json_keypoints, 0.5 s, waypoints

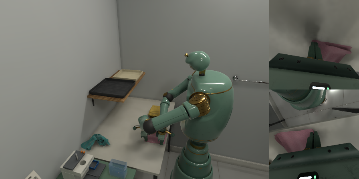R 279 103 15, 1 -9 -100, -3 100 -9, 2. L 410 104 16, -6 -9 -99, 3 -100 8, 0. Base. Camera 109 1150 1010, 31 -85 -43, -94 -33 -3
{"right": {"points": [277.5, 113.5, 134.8, 279.6, 92.1, 16.2, 278.9, 114.2, 14.3]}, "left": {"points": [417.3, 114.6, 135.3, 410.2, 94.2, 16.8, 409.6, 114.2, 15.1]}, "base": [0.0, 0.0, 0.000]}

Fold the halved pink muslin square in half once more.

{"right": {"points": [277.6, 112.9, 132.3, 279.3, 90.5, 13.9, 278.5, 114.5, 11.7]}, "left": {"points": [418.6, 109.2, 146.1, 410.5, 88.5, 27.2, 409.4, 118.5, 25.8]}, "base": [0.0, -0.2, 0.000]}
